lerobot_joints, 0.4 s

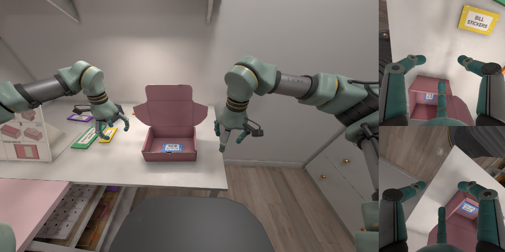R joints 101 32 -85 113 -118 119 128, 434 -119 160, 0 -1 -100, -6 100 -1, 72, tips 0 -45 147, 38 23 147, -38 22 147. L joints 104 55 -100 95 -120 113 48, 507 357 126, 0 3 -100, 70 72 2, 73, tips 0 44 146, 38 -22 146, -39 -23 146. Torso joints 255. Base. Camera 109 5 518, 75 3 -67, 5 -100 0
{"right_j1.pos": 100.7, "right_j2.pos": 32.3, "right_j3.pos": -85.4, "right_j4.pos": 112.6, "right_j5.pos": -117.9, "right_j6.pos": 118.5, "right_j7.pos": 127.7, "right_grip.pos": 51, "right_thumb_x.pos": 0.0, "right_thumb_y.pos": -44.5, "right_thumb_z.pos": 146.6, "right_index_x.pos": 37.8, "right_index_y.pos": 22.5, "right_index_z.pos": 146.8, "right_middle_x.pos": -38.0, "right_middle_y.pos": 22.0, "right_middle_z.pos": 146.8, "left_j1.pos": 104.2, "left_j2.pos": 55.3, "left_j3.pos": -99.6, "left_j4.pos": 94.8, "left_j5.pos": -120.4, "left_j6.pos": 112.7, "left_j7.pos": 47.6, "left_grip.pos": 51, "left_thumb_x.pos": 0.0, "left_thumb_y.pos": 44.1, "left_thumb_z.pos": 146.3, "left_index_x.pos": 38.4, "left_index_y.pos": -22.1, "left_index_z.pos": 146.4, "left_middle_x.pos": -38.6, "left_middle_y.pos": -22.7, "left_middle_z.pos": 146.5, "t1.pos": 255.3, "forward.pos": 0.0, "left.pos": 0.0, "turn_left.pos": 0.0}

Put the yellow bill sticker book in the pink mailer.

{"right_j1.pos": 100.8, "right_j2.pos": 32.3, "right_j3.pos": -85.4, "right_j4.pos": 112.7, "right_j5.pos": -118.0, "right_j6.pos": 118.5, "right_j7.pos": 127.7, "right_grip.pos": 51, "right_thumb_x.pos": 0.0, "right_thumb_y.pos": -44.2, "right_thumb_z.pos": 147.0, "right_index_x.pos": 37.9, "right_index_y.pos": 22.5, "right_index_z.pos": 146.7, "right_middle_x.pos": -37.7, "right_middle_y.pos": 22.2, "right_middle_z.pos": 146.8, "left_j1.pos": 105.6, "left_j2.pos": 48.9, "left_j3.pos": -107.9, "left_j4.pos": 65.3, "left_j5.pos": -120.5, "left_j6.pos": 106.1, "left_j7.pos": -1.1, "left_grip.pos": 51, "left_thumb_x.pos": 0.0, "left_thumb_y.pos": 43.8, "left_thumb_z.pos": 146.3, "left_index_x.pos": 38.2, "left_index_y.pos": -21.9, "left_index_z.pos": 146.5, "left_middle_x.pos": -38.3, "left_middle_y.pos": -22.6, "left_middle_z.pos": 146.4, "t1.pos": 255.3, "forward.pos": 0.0, "left.pos": 0.1, "turn_left.pos": 0.0}
